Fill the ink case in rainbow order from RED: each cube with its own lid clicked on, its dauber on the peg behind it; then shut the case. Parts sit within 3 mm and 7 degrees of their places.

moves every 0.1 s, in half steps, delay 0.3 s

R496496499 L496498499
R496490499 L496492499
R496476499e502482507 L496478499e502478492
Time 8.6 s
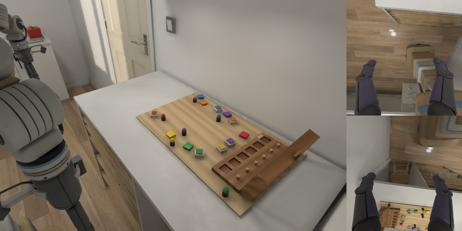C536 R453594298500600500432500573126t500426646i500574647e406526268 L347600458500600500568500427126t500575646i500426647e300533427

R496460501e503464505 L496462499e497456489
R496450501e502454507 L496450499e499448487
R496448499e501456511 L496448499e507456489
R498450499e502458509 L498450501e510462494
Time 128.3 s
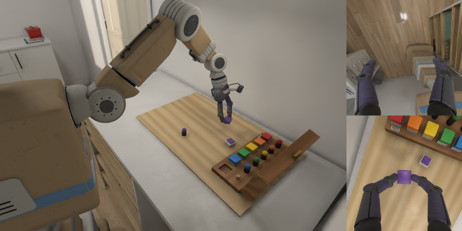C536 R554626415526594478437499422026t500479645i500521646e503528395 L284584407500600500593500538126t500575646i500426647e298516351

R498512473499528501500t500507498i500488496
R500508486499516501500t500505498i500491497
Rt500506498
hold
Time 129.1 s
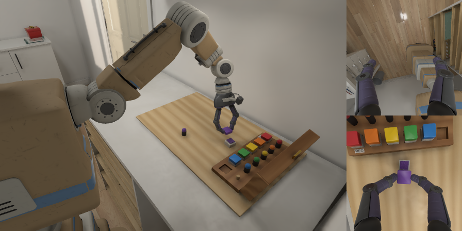C536 R551629404514594468411498454028t500477646i500521646e508530391 L284584407500600500593500538126t500575646i500426647e298516351

R511510472501500499500i500469486
R506510483
R500510494
R499510496
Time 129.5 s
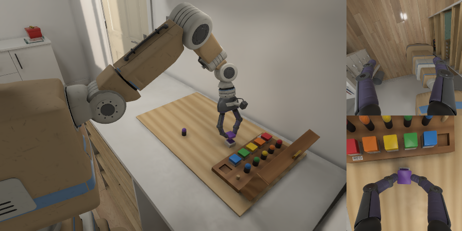C536 R554631399514594468411497454026t500479645i500521646e510531389 L284584407500600500593500538126t500575646i500426647e298516351

R499510496
R500510497
R499510499
R499510499
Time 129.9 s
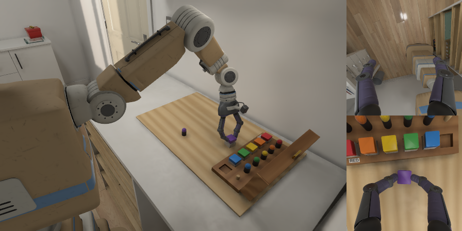C536 R555634397514594469411498454026t500479645i500521646e511532388 L284584407500600500593500538126t500575646i500426647e298516351

R497508497
R497510497t500523490i500466483
R497512497t500527487i500460478
R500516497t500531484i500455473
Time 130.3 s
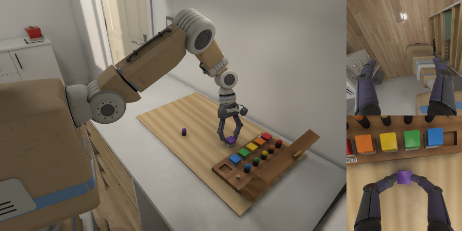C536 R555637397514594469411498454026t500479645i500521646e512534388 L284584407500600500593500538126t500575646i500426647e298516351

R500518497t500535481i500451468
R497520497t500538477i500447461
R497522497t500541473i500444455
hold
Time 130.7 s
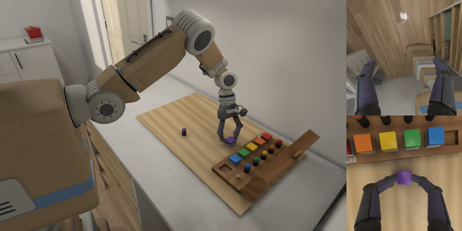C536 R555637397515594469411499454025t500480644i500521645e512535389 L284584407500600500593500538126t500575646i500426647e298516351

Ri500444456
Rt500540474
hold
R497518497t500538476i500446459
R497502497t500534481i500450467
R497482497t500531484i500454472
R499470496501502501500t500528487i500458477
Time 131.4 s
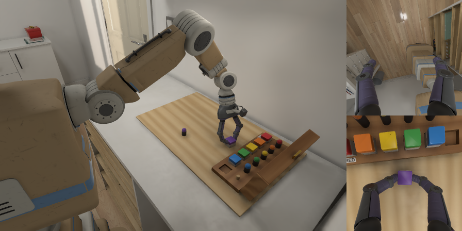C536 R555638397515594469411499454024t500481644i500521645e512535389 L284584407500600500593500538126t500575646i500426647e298516351

R497460494501510499500t500523491i500465483
R493454485501524499500t500517494i500473489
R488450475504536499500t500511497i500482494
R486452458506550497500t500511497i500484495
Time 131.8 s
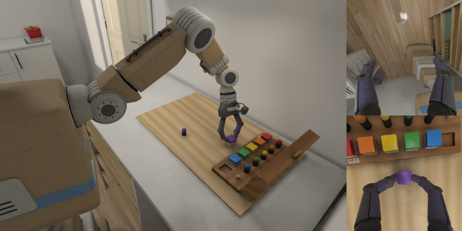C536 R555634397514594469411498455025t500480644i500521645e511533388 L285584407500600500593500537126t500575646i500426647e298516351

R480458444504558499500
R478472439503560497500t500513495i500482494
R478486437504564496500
R477494438504564496500t500512496i500484495
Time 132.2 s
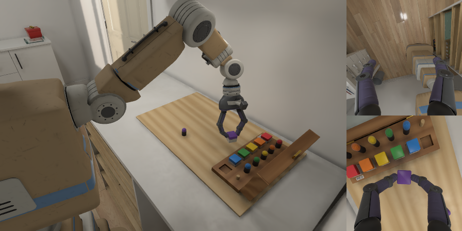C536 R552625390506595469401501484027t500478646i500521646e510527382 L284584407500600500593500538126t500575646i500426647e298516351

R475496437503566494500
R477500435503566494500i500483494
R478504437503562494500
R484510445500556494500
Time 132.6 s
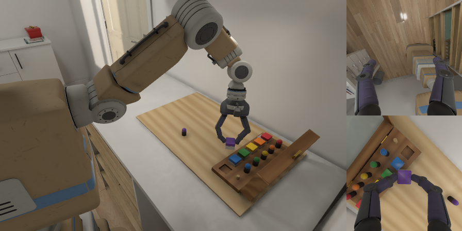C536 R547622378495596472405504531027t500479645i500522646e511525369 L284584407500600500593500538126t500575646i500426647e298516351

R488516458499550496500
R493518476500538497500
R496516484500526497500
R499508493499512499500
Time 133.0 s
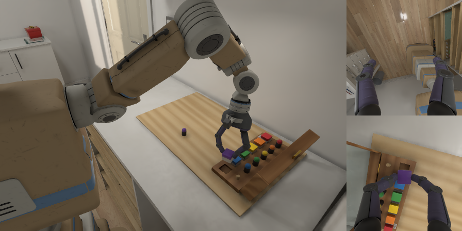C536 R543624366488597477428507569027t500479645i500522646e512525355 L284584407500600500593500538126t500575646i500426647e298516351

hold
R499498499500500500500
hold
hold
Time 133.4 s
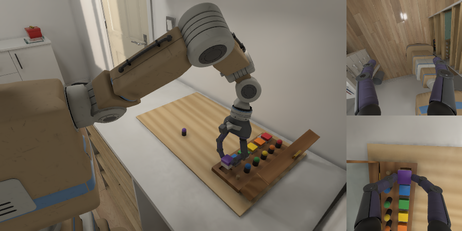C536 R543627363485597479441508580027t500479645i500522646e514528351 L284584407500600500593500538126t500575646i500426647e298516351

hold
R497508497501500499500
R496520496501502499500
R499524496
R497518497
R493508499
